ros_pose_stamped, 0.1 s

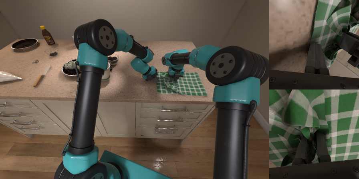R 704 -26 931, 1 -3 -100, 30 -95 3, 14. L 667 89 933, 21 -67 -71, 21 -68 71, 0. Camera 44 27 1500, 63 23 -74, 35 -94 0
right_pose: {position: {x: 0.7042, y: -0.0256, z: 0.9313}, orientation: {x: 0.989, y: 0.150, z: 0.003, w: 0.014}}
right_gripper: {position: 0.0142}
left_pose: {position: {x: 0.6671, y: 0.0885, z: 0.9325}, orientation: {x: 0.914, y: 0.137, z: 0.058, w: 0.378}}
left_gripper: {position: 0.0000}

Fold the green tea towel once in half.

right_pose: {position: {x: 0.7053, y: -0.0283, z: 0.9303}, orientation: {x: 0.989, y: 0.146, z: 0.003, w: 0.014}}
right_gripper: {position: 0.0072}
left_pose: {position: {x: 0.6671, y: 0.0884, z: 0.9302}, orientation: {x: 0.914, y: 0.137, z: 0.058, w: 0.376}}
